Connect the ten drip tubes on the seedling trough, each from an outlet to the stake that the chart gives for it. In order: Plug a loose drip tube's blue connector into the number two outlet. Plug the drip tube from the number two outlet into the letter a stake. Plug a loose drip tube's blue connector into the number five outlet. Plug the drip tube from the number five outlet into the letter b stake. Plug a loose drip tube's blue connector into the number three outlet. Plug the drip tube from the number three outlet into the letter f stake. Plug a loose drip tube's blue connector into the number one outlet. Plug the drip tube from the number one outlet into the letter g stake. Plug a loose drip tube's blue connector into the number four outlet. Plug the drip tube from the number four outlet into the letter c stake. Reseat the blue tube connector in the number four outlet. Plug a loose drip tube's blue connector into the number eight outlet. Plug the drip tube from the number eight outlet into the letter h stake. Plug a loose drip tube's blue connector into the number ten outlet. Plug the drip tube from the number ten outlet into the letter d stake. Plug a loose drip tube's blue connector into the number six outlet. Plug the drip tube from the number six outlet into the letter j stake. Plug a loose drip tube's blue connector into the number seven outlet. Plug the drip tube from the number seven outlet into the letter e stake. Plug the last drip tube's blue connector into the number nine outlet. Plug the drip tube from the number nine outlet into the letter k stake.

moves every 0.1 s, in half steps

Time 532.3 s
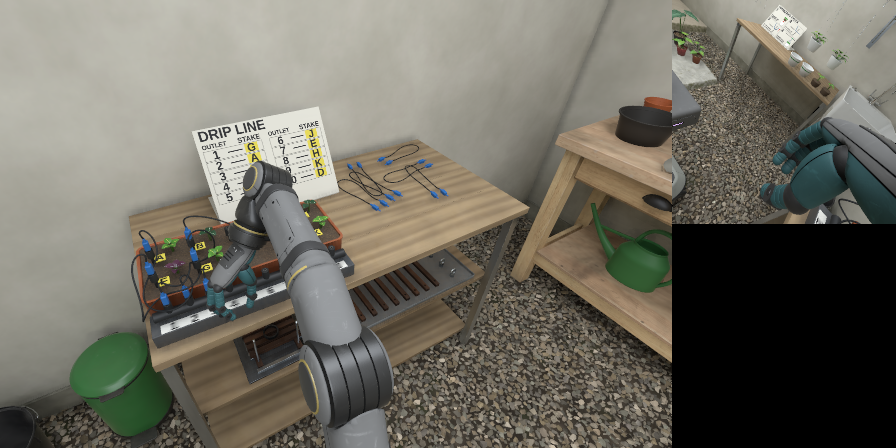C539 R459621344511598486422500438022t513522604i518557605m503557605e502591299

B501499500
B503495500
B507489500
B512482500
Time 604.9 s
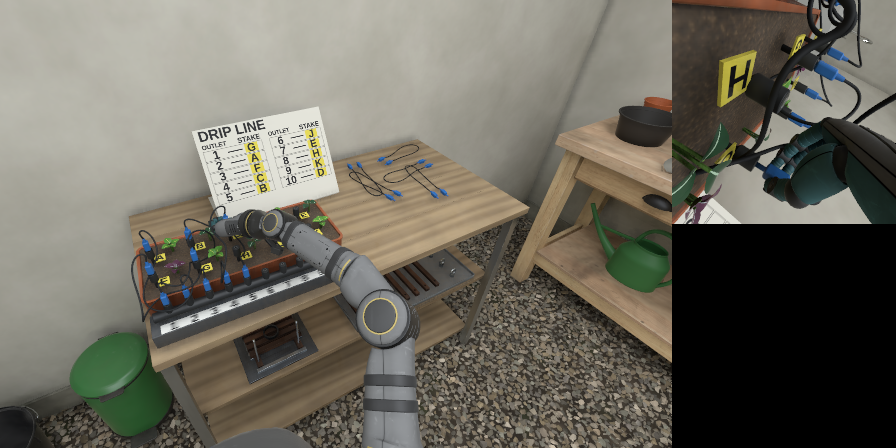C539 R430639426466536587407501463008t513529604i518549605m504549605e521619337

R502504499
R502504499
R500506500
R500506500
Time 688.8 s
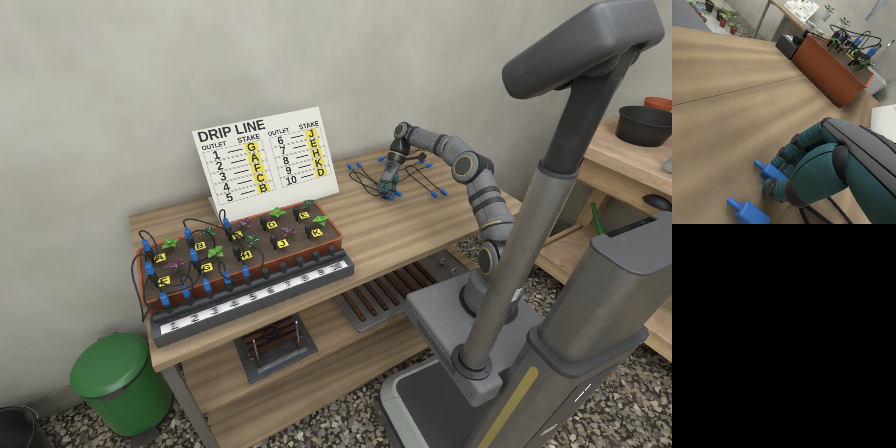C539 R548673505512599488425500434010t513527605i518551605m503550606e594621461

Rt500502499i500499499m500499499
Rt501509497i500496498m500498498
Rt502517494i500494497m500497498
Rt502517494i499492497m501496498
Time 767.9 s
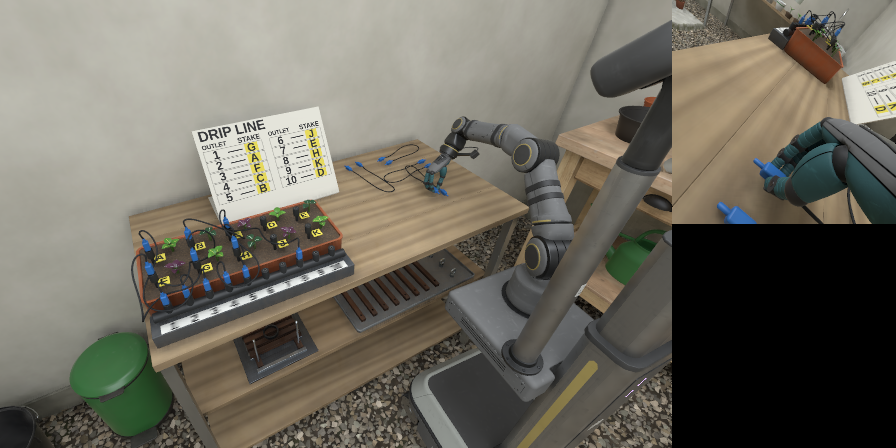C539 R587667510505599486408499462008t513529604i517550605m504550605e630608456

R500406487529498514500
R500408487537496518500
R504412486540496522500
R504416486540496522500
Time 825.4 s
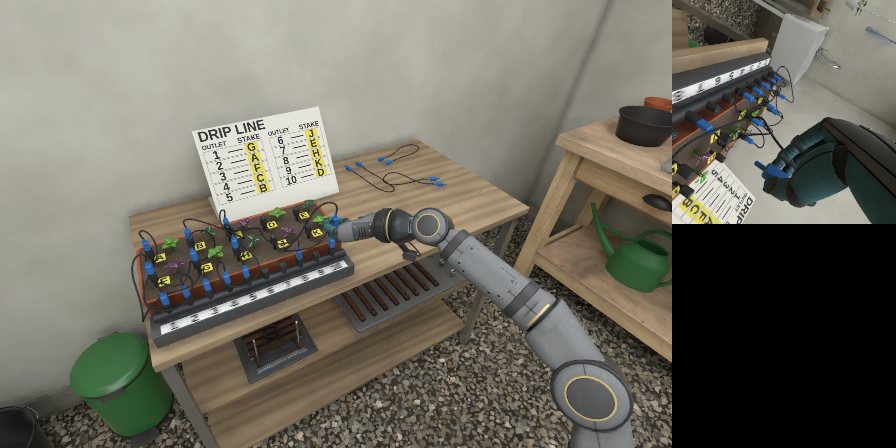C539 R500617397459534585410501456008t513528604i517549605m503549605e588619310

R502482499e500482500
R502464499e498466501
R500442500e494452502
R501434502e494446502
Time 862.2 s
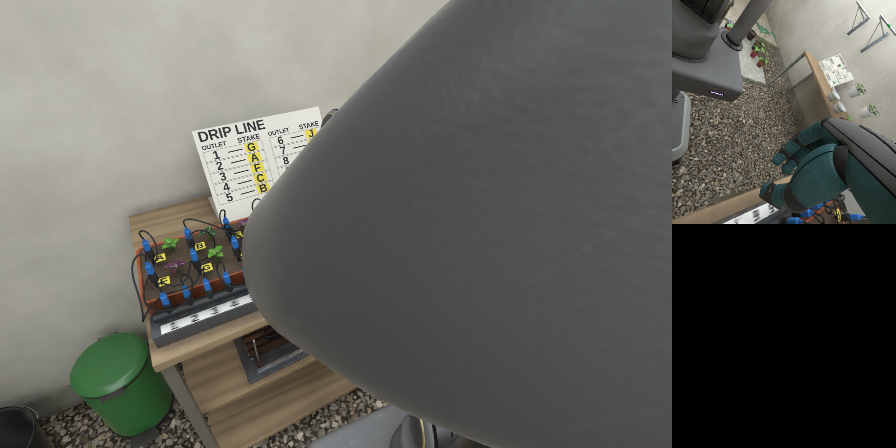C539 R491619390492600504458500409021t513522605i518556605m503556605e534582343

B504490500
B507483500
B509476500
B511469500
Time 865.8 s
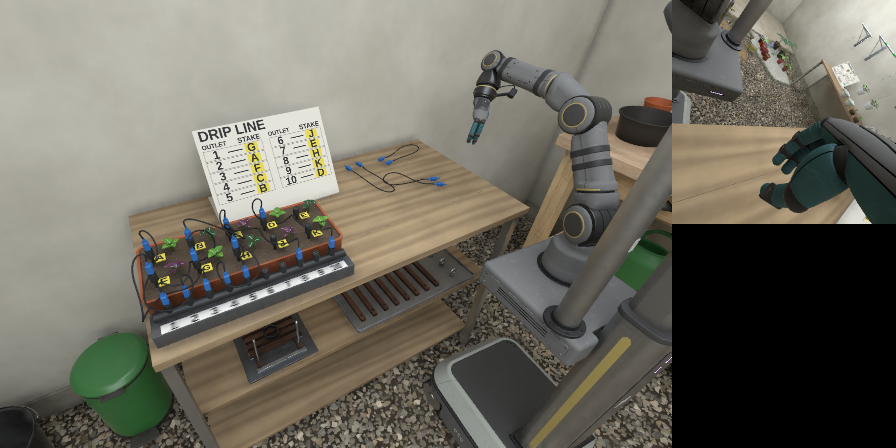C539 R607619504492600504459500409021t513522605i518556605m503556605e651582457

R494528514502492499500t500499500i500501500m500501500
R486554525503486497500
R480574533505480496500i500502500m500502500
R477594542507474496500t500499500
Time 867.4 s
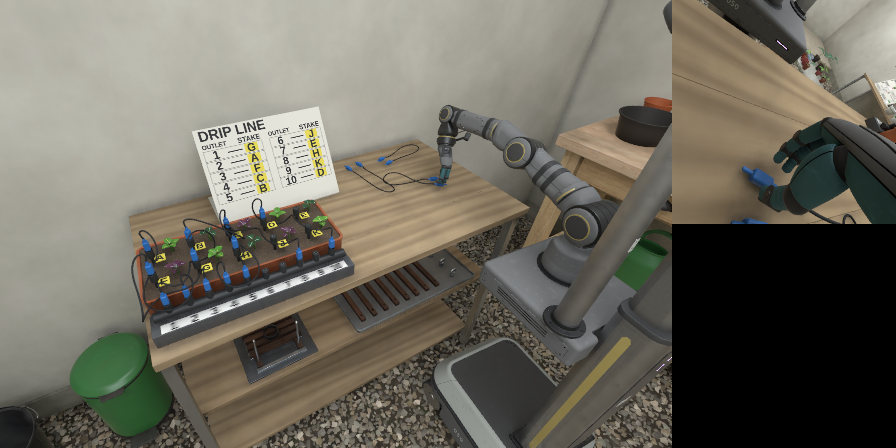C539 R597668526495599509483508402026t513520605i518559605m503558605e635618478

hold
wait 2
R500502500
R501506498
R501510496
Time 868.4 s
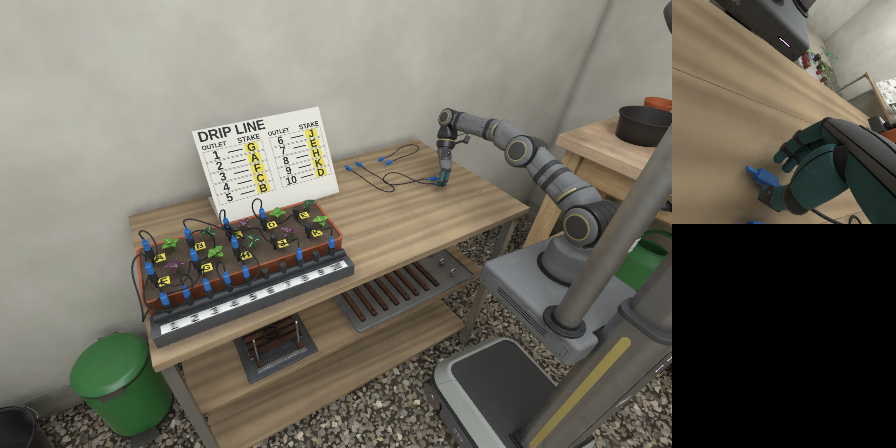C539 R596671525494599509483508402026t513520605i518559605m503558605e636617478

R500512500
R500510500
R500508500
R502506499
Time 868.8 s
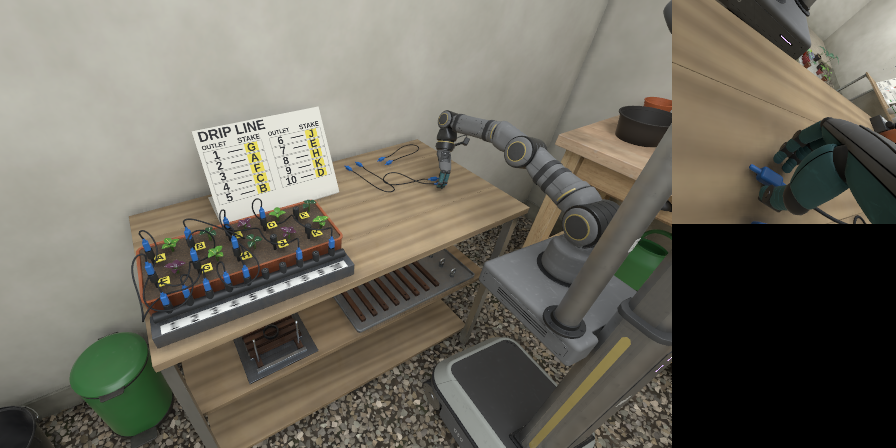C539 R596673525495599509483508402026t513520605i518559605m503558605e636618478

R502506499
R502504499
R500504500
R500504500
R500506500
R500500500
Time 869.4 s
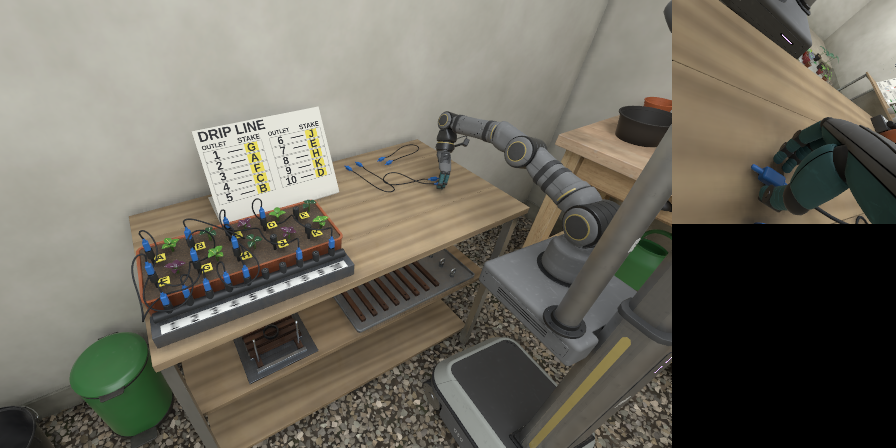C539 R596673525495599509483508402026t513520605i518559605m503558605e636618478

hold
R501498502
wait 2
Ri499500500
Rt500503500i500497500m500498500
Rt500505500i500495500m500495500
Rt500505500i500495500
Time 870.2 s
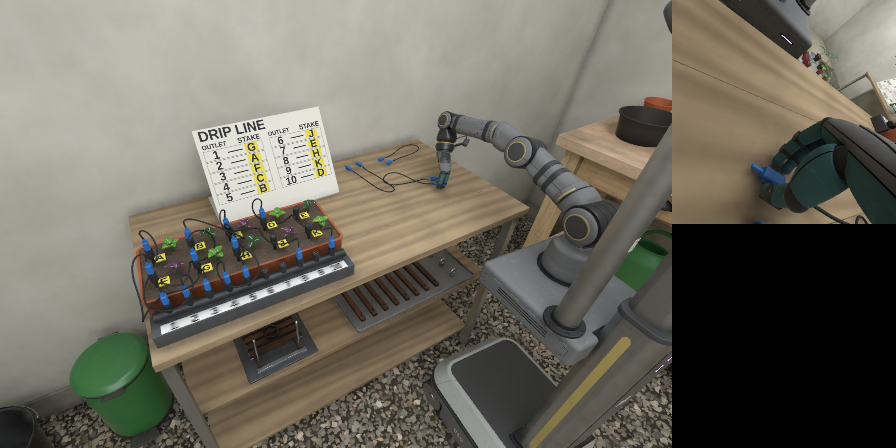C539 R596673525495599509483508402022t513522605i518556605m503557605e636618478

Rt500505500i500495500m500495500
Rt500505500i500495500m500495500
R502500499t500504500i500495500m500495500
Rt500505500i500494500m500495500
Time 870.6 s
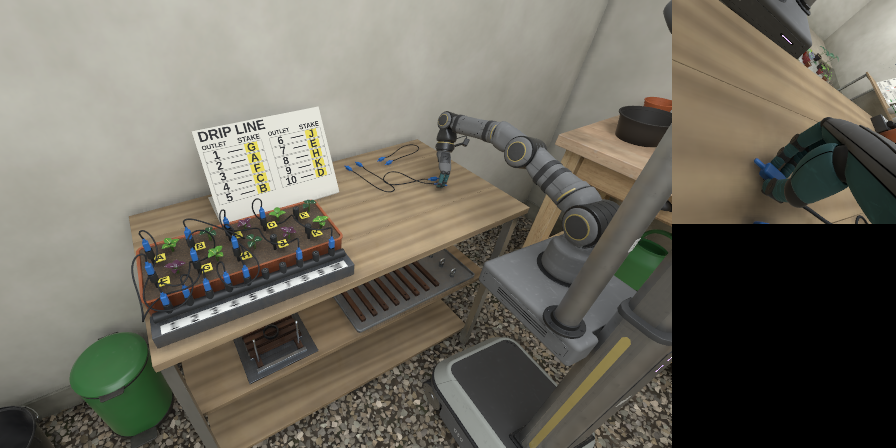C539 R596673525495599509483508402011t513527605i518550606m503551606e636618478

Rt500499500i500494500m500501500
Rt500505498i500497499m500499499
Rt501512496i499494497m501497498
Rt502519494i499492496m501494498
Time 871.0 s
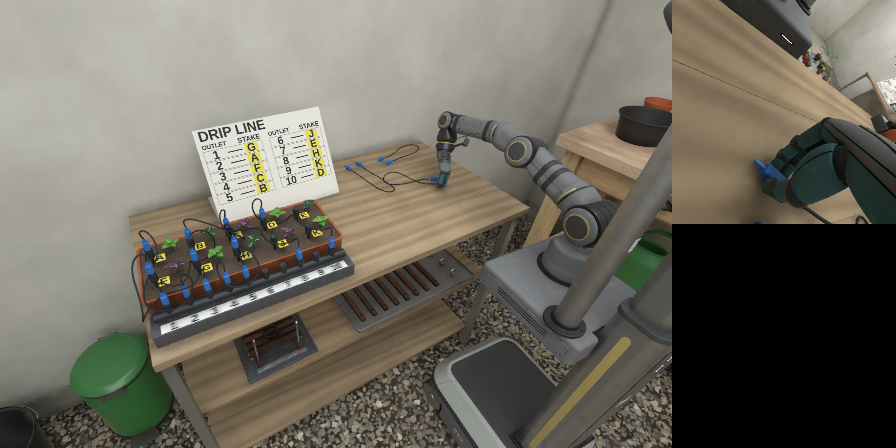C539 R596673525495599509483508402009t513528604i518549606m503550605e636617478

Ri499490496
Rm500494498
hold
R500496500
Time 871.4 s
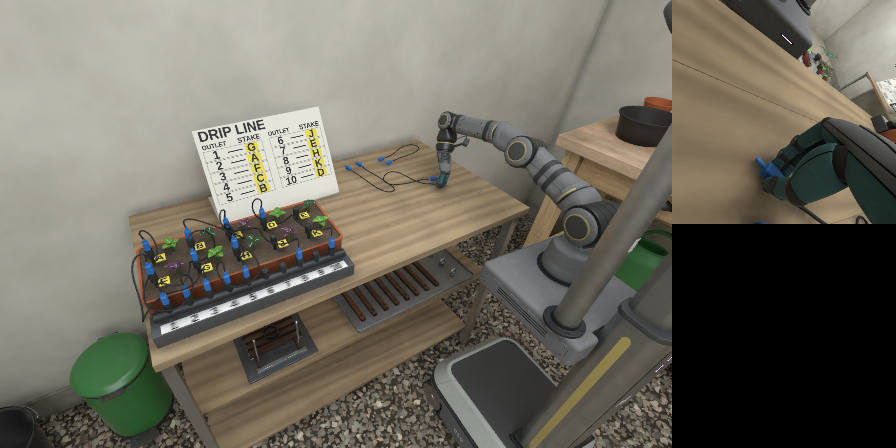C539 R596673525495599509483508402008t513529604i517549606m503550605e636617478

R502484499
R501470498501500502500
R503452497504502505500
R505436496507504510500
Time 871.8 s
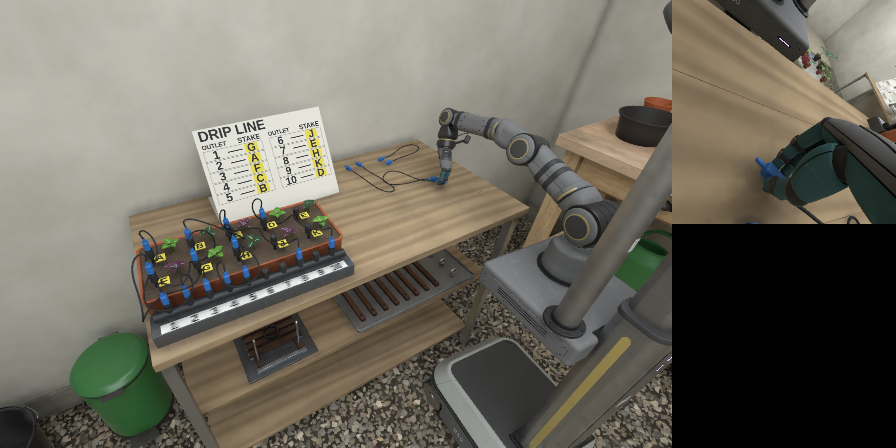C539 R596669525493599510483509402008t513529604i517549606m503550605e636615478

R509420495511508518500
R510410493514512525500
R513406494517516530500
R515406494521518536500
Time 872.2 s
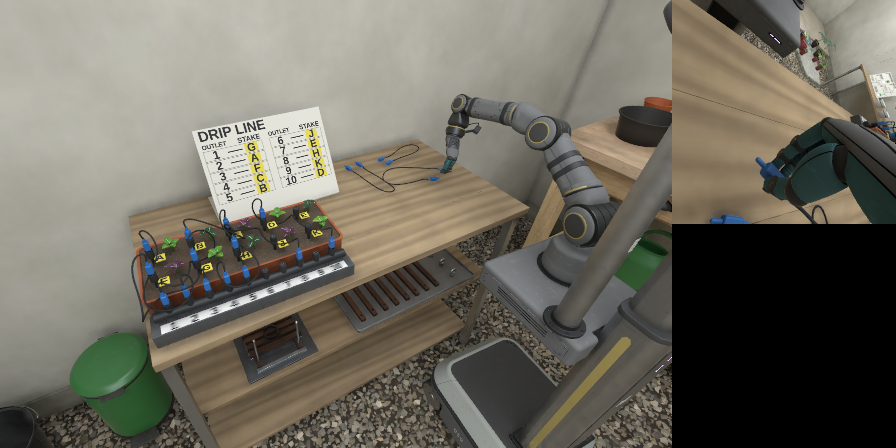C539 R597658525484597517477513404008t513529604i517549606m503550605e643601474

R513406496521518538500
R514408498522520539500
R511406501522520539500
R510406505522520539500
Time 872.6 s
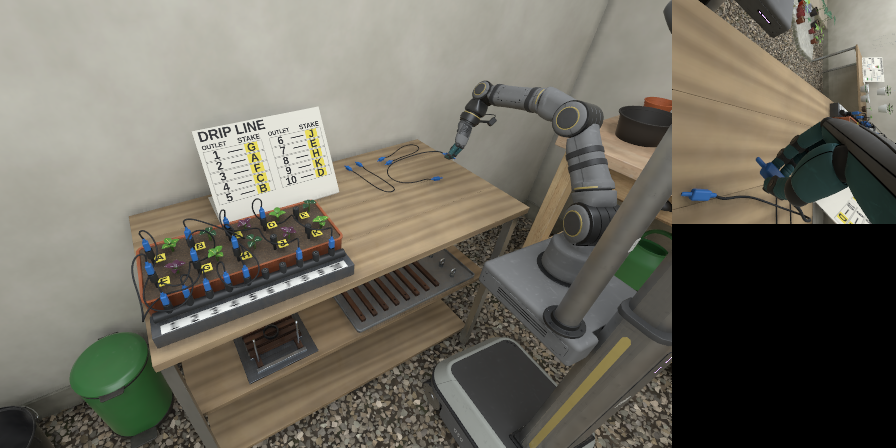C539 R599642525466588532463519409008t513529604i517549606m503550605e653588465

R507404508521520538500
R506404513521520538500
R504404515521520538500
R503406518524518539500
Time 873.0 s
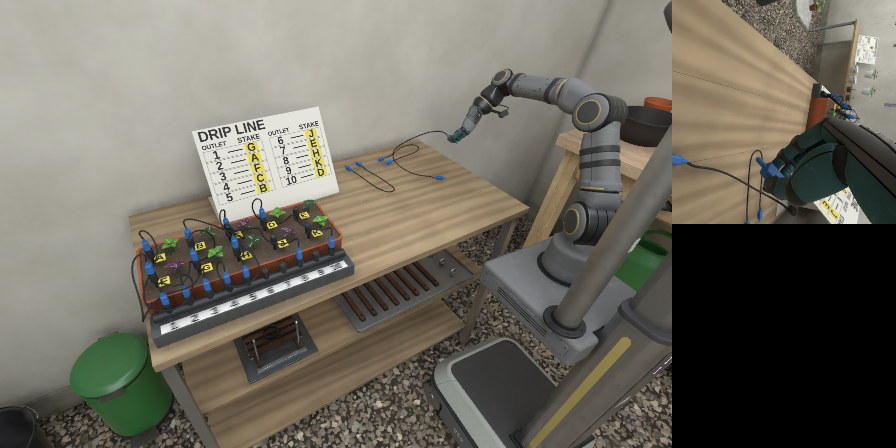C539 R599629527455578544451520415008t513529604i517549606m503550605e659581457

R503406518524518539500
R502406520524518539500
R504406522521520538500
R502406522521518536500
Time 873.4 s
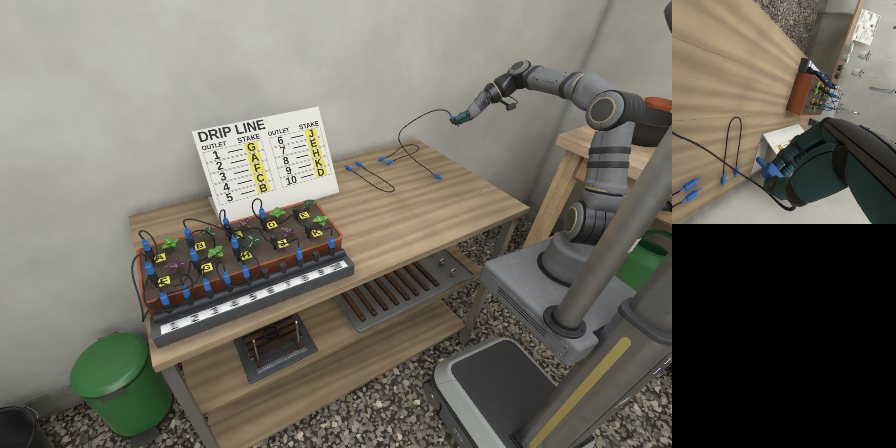C539 R599614530446562557439519423008t513529604i517549606m503550605e661576450

R501408525521518536500
R500408527521518536500
R500408529520518534500
R501408531520516534500
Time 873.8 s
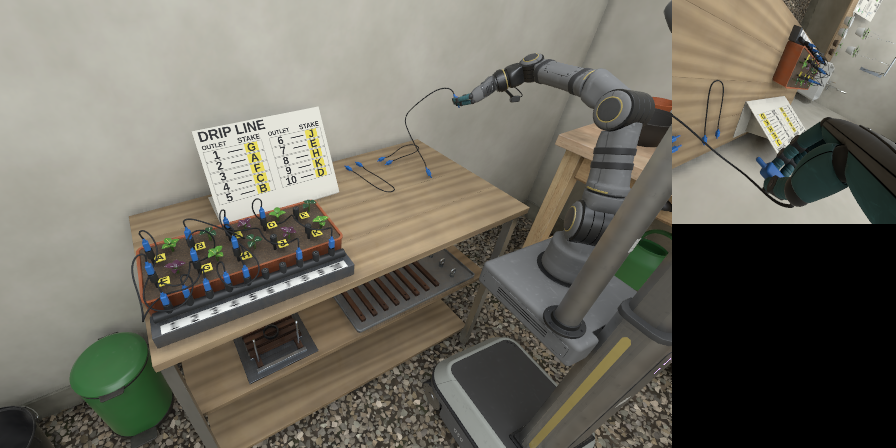C539 R599598535443543570428514432008t513529604i517549606m503550605e662574445

R501408531520516534500
R499410532520516534500
R498408530520518534500
R498410530520518534500
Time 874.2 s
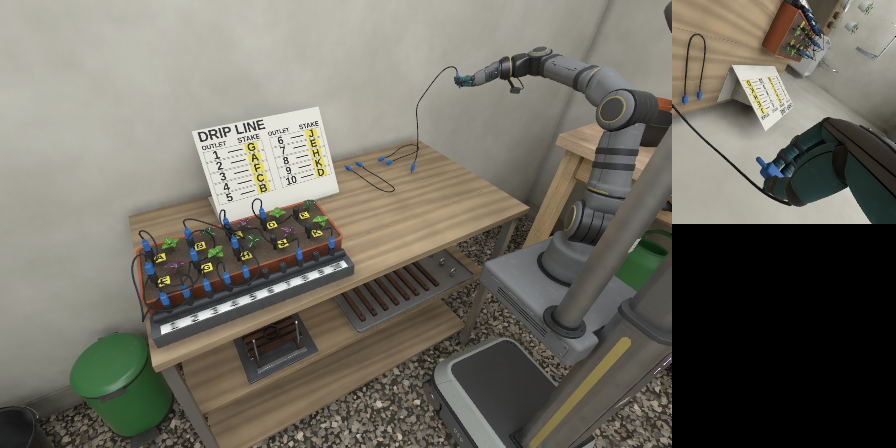C539 R598586539443528577422509438008t513529604i517549606m503550605e663574444

R500414527518516532500t500515494m500494497
R499424525517514528500
R498438521513512523500e511502503
R499452519511510518500
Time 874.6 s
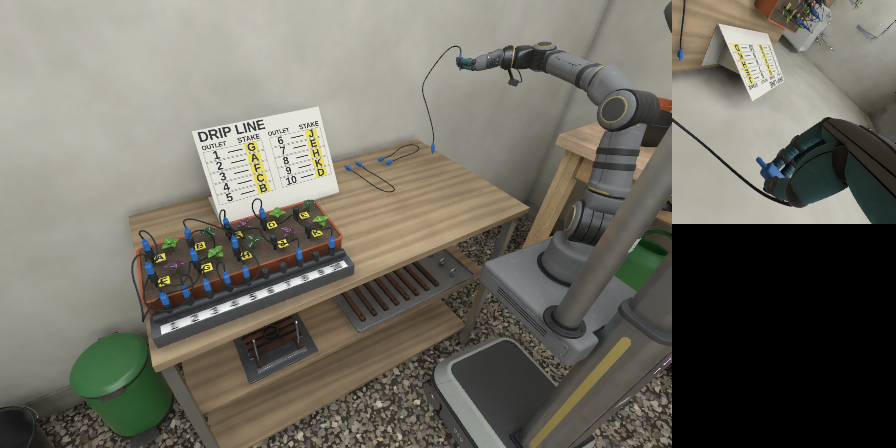C539 R598573543446512583416502445008t513529604i517549605m503550605e663573443

R501470512
Re512502505
hold
hold
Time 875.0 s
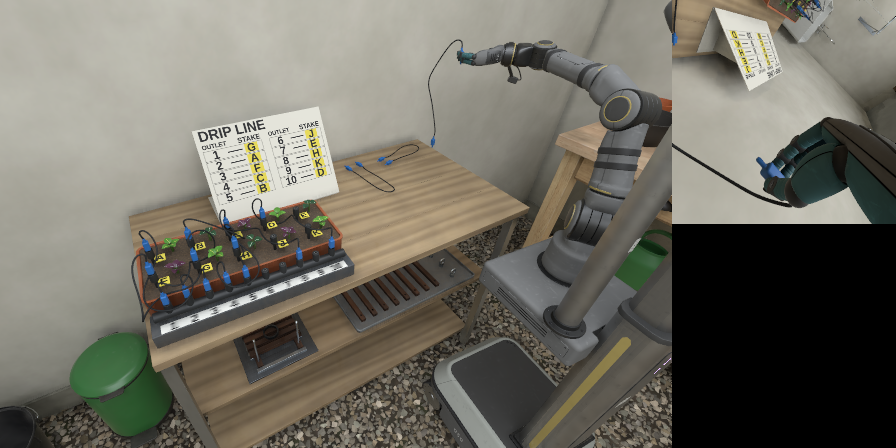C539 R598569544448507585415500448008t513529604i517549605m503550605e665574444

hold
hold
hold
hold
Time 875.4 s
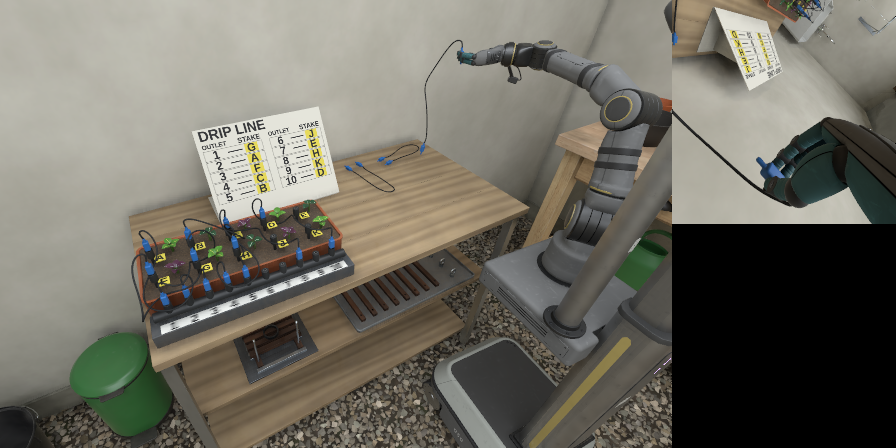C539 R598569544448507585415500448008t513529604i517549605m503550605e665574444

hold
hold
hold
hold
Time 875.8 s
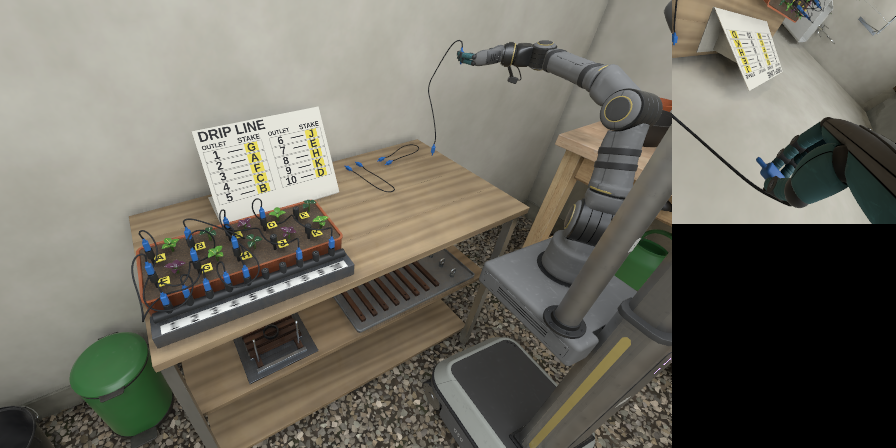C539 R598569544448507585415500448008t513529604i517549605m503550605e665574444

hold
hold
hold
hold
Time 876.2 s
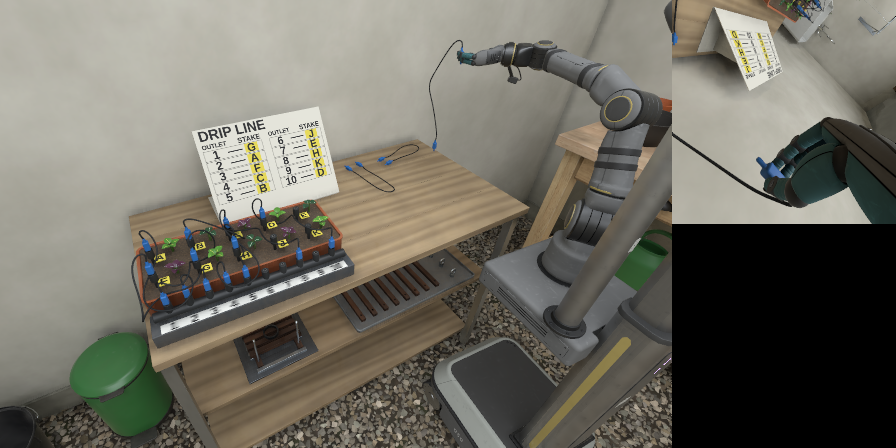C539 R598569544448507585415500448008t513529604i517549605m503550605e665574444

hold
hold
hold
hold
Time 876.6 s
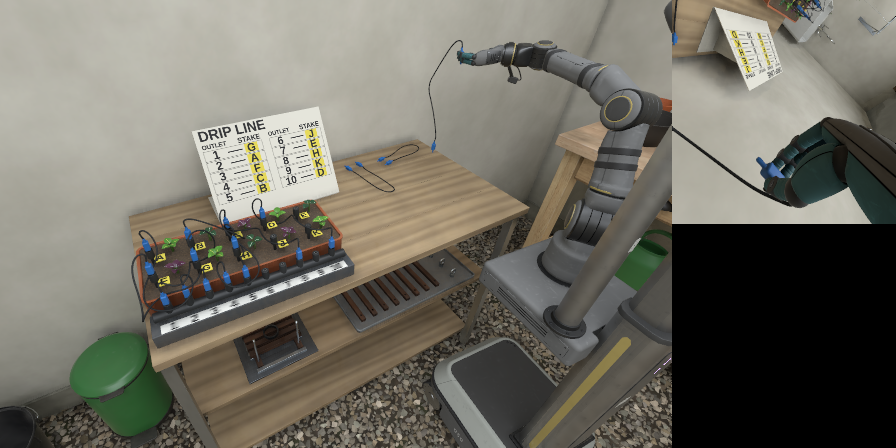C539 R598569544448507585415500448008t513529604i517549605m503550605e665574444

hold
hold
hold
hold
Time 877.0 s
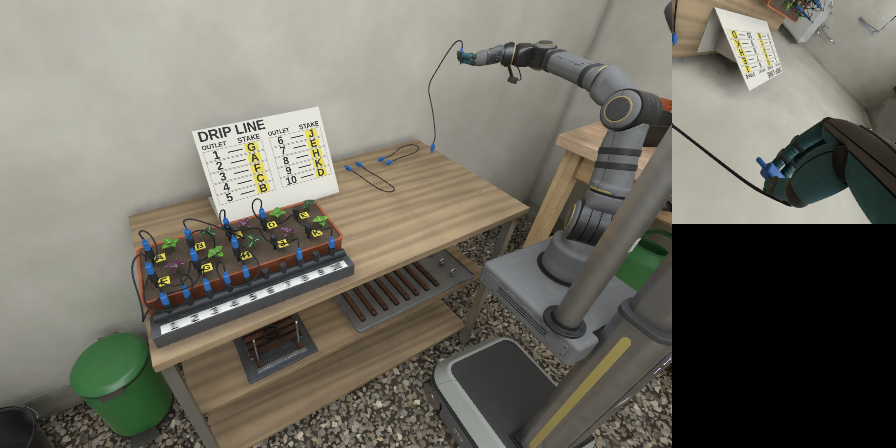C539 R598569544448507585415500448008t513529604i517549605m503550605e665574444

hold
hold
hold
hold
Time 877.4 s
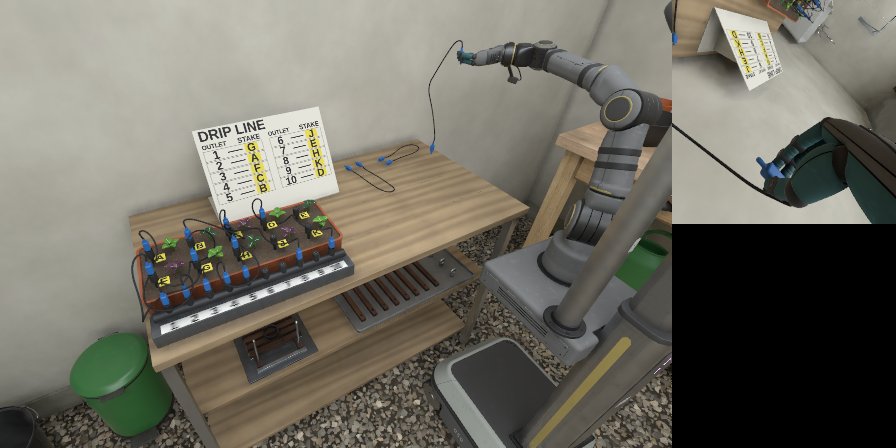C539 R598569544448507585415500448008t513529604i517549605m503550605e665574444

hold
hold
hold
Rt501515495i500489495
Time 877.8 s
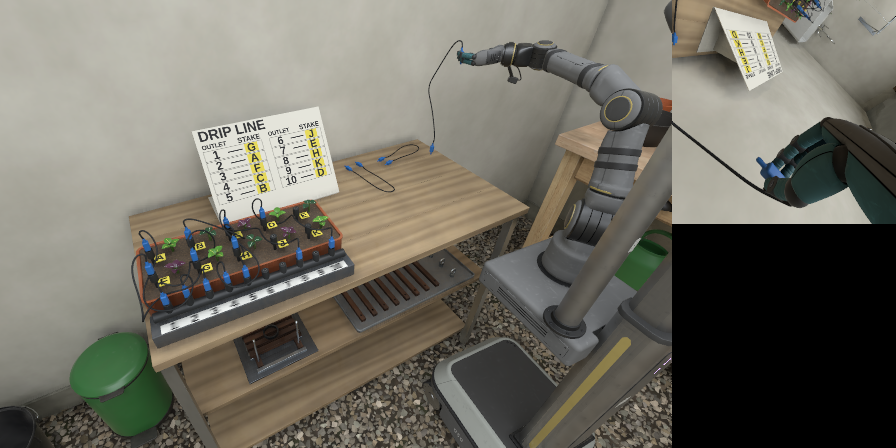C539 R598569544448507585415500448008t513529604i517549605m503550605e665574444

hold
hold
hold
hold
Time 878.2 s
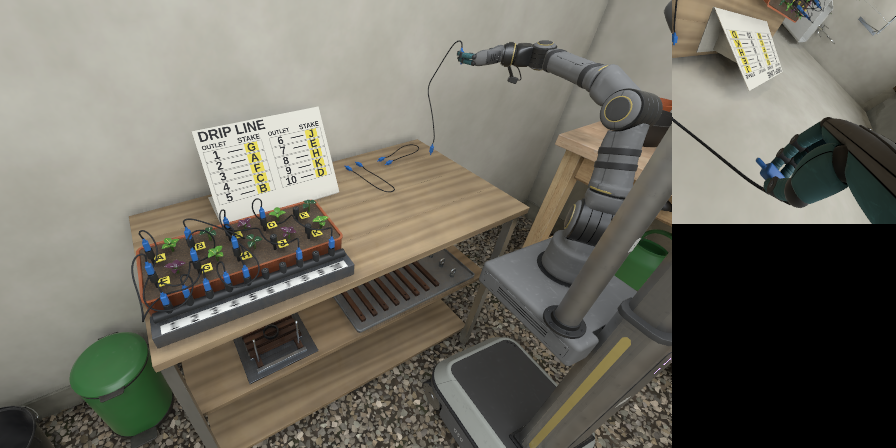C539 R598569544448507585415500448008t513528604i518548605m503549605e665574444

hold
hold
hold
hold
hold
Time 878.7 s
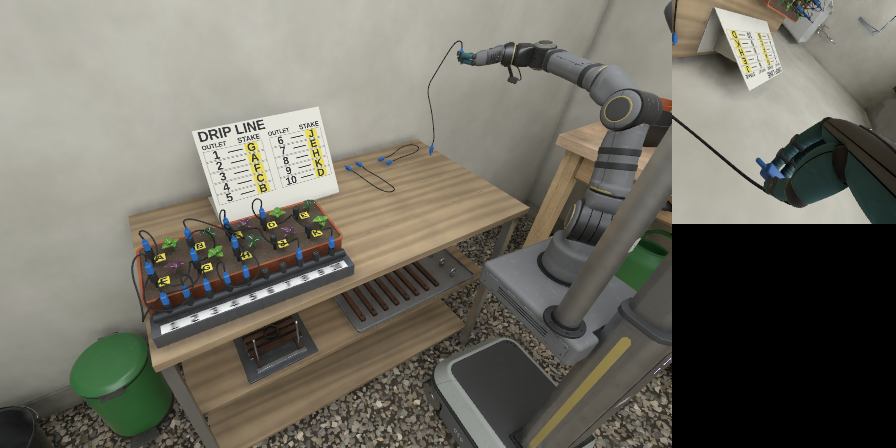C539 R598569544448507585415500448008t513528604i518548605m503549605e665574444

hold
hold
hold
hold
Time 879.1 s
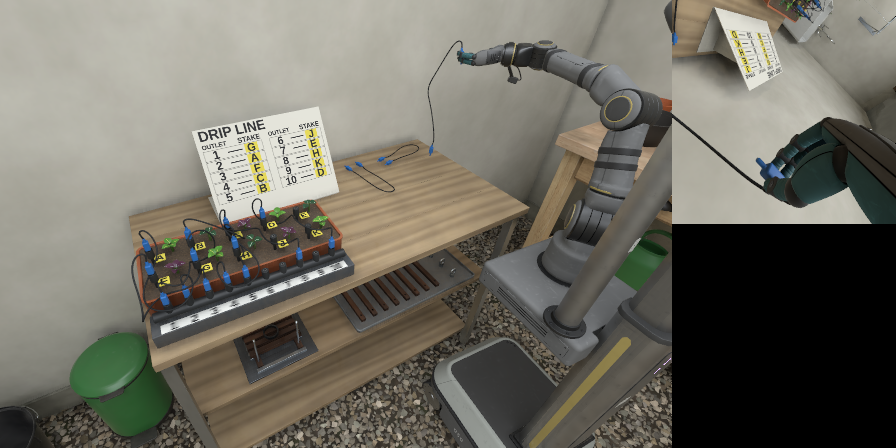C539 R598569544448507585415500448008t513528604i518548605m503549605e665574444

hold
hold
B498502500
B494506500
B489511500
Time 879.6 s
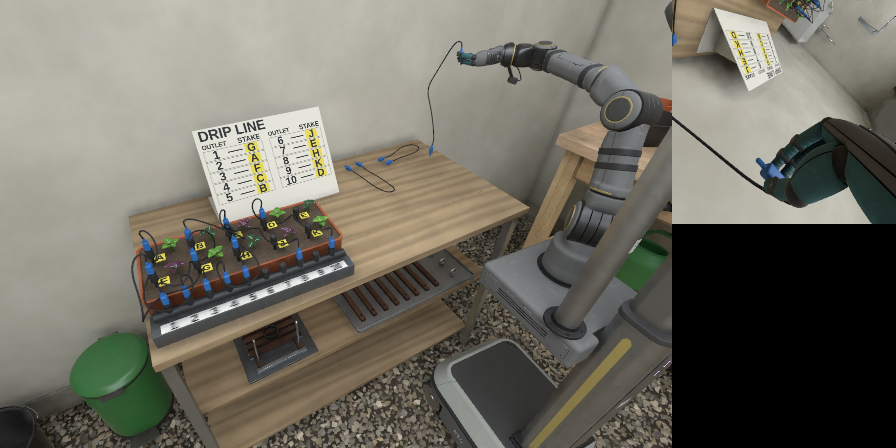C539 R598570543448507585415500448008t513528604i518548605m503549605e665574443

B484517500
B478523500
B473528500
B469532500
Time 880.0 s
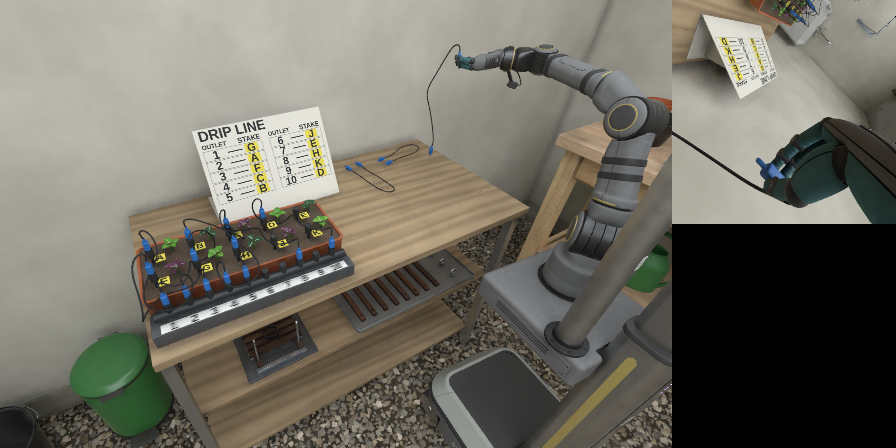C539 R593569531448507585415500448008t513528604i518548605m503549605e661574432

B465536499
B460541499
B456545500
B453548500
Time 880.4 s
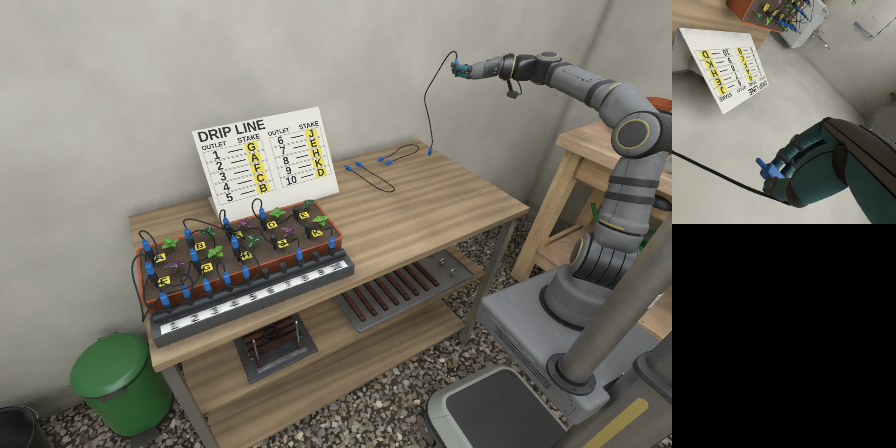C539 R584569509448507585415500448008t513528604i518548605m503549605e652574412

Rt502516495i499491497 B451551500
B449553499
B447555499
B446556499
